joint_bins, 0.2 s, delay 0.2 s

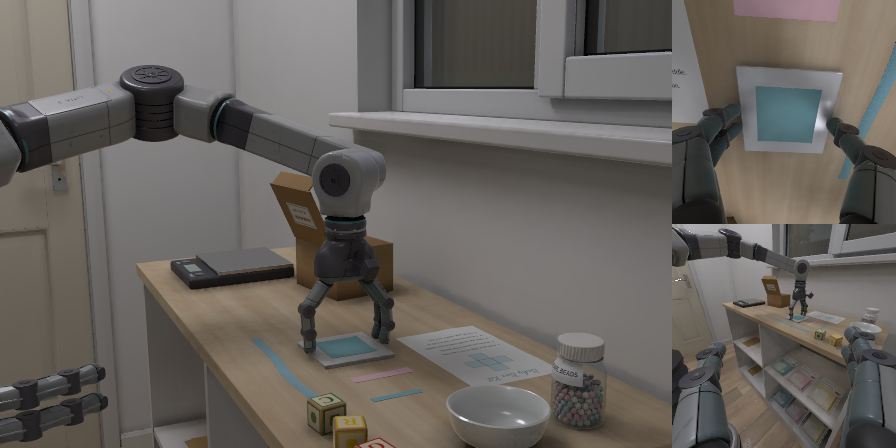R joints 25 37 -13 128 112 -61 38, 484 -46 152, 0 100 -7, 100 0 7, 126, tips 0 -75 146, 12 74 147, -12 74 147. L joints -41 113 34 81 -72 73 -130, 567 500 22, -1 0 -100, -70 -71 1, 95, tips 0 57 146, 12 -56 147, -12 -56 147. Torso joints 191. Camera 934 -486 388, -35 92 -19, 93 36 -1

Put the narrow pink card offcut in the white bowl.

128 128 128 128 128 128 128 255 128 128 128 128 128 128 128 128 128 133 131 128 127 131 133 141 172 128 123 128 128 133 128 128 134 128 128
